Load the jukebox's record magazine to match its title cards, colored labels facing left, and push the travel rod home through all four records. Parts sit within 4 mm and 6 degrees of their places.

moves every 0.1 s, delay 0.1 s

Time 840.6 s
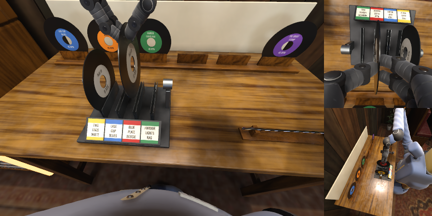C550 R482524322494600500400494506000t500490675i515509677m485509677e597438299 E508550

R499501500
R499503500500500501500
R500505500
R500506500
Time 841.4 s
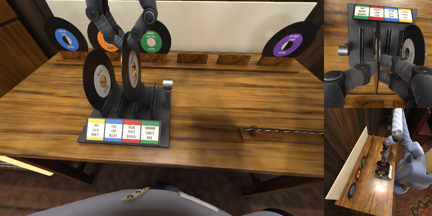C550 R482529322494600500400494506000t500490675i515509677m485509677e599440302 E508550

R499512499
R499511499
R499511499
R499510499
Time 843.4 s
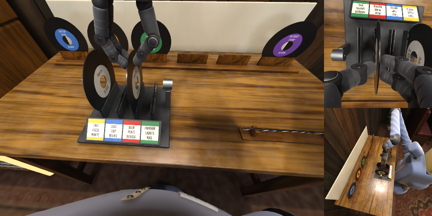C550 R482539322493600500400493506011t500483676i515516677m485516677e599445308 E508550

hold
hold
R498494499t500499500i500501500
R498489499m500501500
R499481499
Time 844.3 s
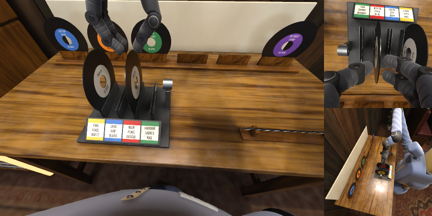C550 R482527324493600501400493502017t500480676i515519678m485519678e598439300 E508550

R500487524501484497500t500497500i500503500m500503500
R501492527501483497500e485489490
R501493527501482497500t500498500i500503500m500503500
R501494527501482498500i500502500
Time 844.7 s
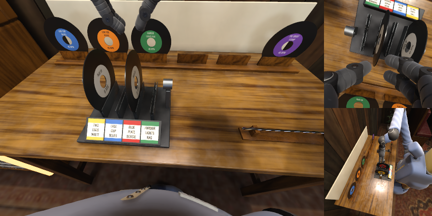C550 R483522334496600500402496479023t500476676i515522678m485522678e592434296 E508550

R501495527501483498500t500498500i500502500m500502500
R501497526502483498500
R501498525502482498500i500501500m500501500e483492493
R501498525501482499500
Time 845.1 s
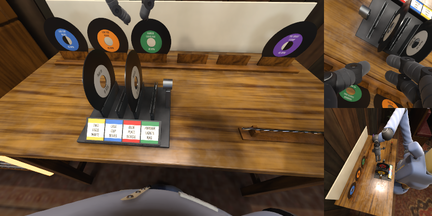C550 R484521346499600500411499455027t500475676i515524678m485524678e586432294 E508550

R501498525501483499500
R502500525501483499500
R501499524501482499500t500499500i500501500m500501500
R501499522501482500500
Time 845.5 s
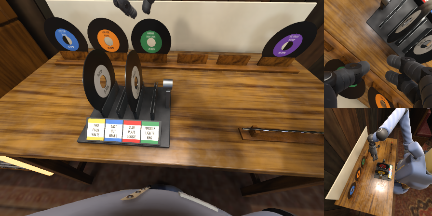C550 R485521357500600500425500434028t500474676i515524678m485524678e580430293 E508550

R501499521501482500500
R501499522501483500500e488497498
R500499521501483500500
R500499521501482500500
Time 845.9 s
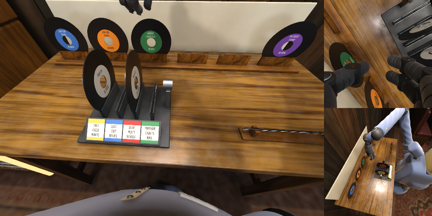C550 R486521366500600500445500417029t500473676i515525678m485525678e574429293 E508550

R502500522501482500500
R502501524501483500500
R502501526501483500500
R502502529501482500500
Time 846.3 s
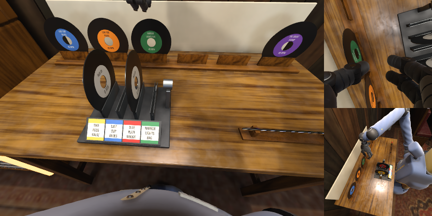C550 R487521376499600500468500405029t500473676i515525678m485525678e569429294 E508550

R502503530501483500500
R502508527501486500500
R502511522501490499500
R502512515501494499500
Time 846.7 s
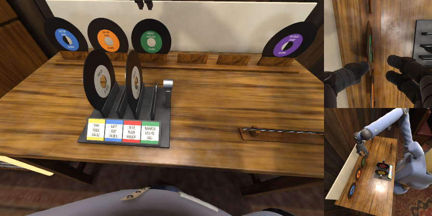C550 R488523387499600500488500401029t500473676i515525678m485525678e564430296 E508550

R501508509501497500500
R500504503
hold
hold
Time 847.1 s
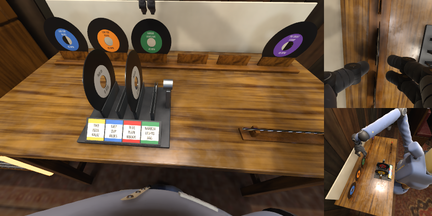C550 R489527392500600500494500400029t500473676i515525678m485525678e563432299 E508550

hold
R499502500
R499504500
R499508500t500503499i500497499m500497499
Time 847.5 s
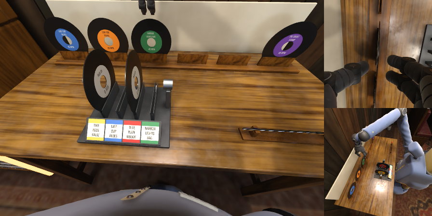C550 R489528392500600501494501400029t500473676i515525678m485525678e563432300 E508550

R499511499t500502500i500498500m500498500e501503505
R499514499t500503499i500497499m500497499
R499515499t500501501i500498501m500498501
R499515499t500503500i500498500m500498500
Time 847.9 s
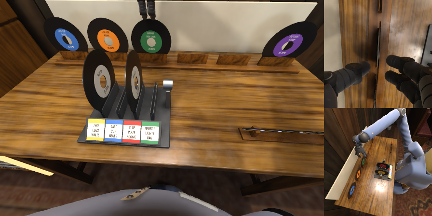C550 R489533392500600501494501400024t500476676i515523677m485523677e564434302 E508550

R499513499499500500500t500500501i500500501m500499501
R498509499
R498506499
hold
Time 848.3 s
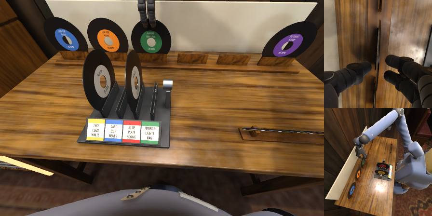C550 R489538392500600500494500400023t500477677i515522678m485522678e565435304 E508550

R499500499
R499499499
hold
Rt500505500i500495500m500495500
Ri500494500m500494500
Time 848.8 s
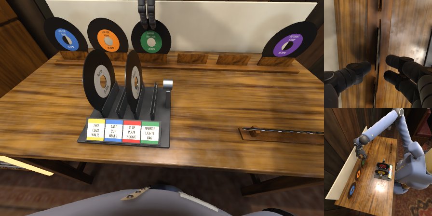C550 R489539392500600500494500400023t500477677i515522679m485521679e566436305 E508550

Rt500505500i500494500m500494500
Rt500505500i500494500m500494500
Rt500505500i500494500m500494500
Rt500505500i500494500m500494500
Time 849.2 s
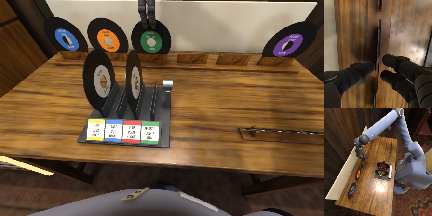C550 R489539392500600500494500400011t500482677i515516679m485515679e566436305 E508550

Rt500505500i500493499m500493499
Rt500505500
Rt500501499i500498499m500498499
Rt500506497i500496498m500495498
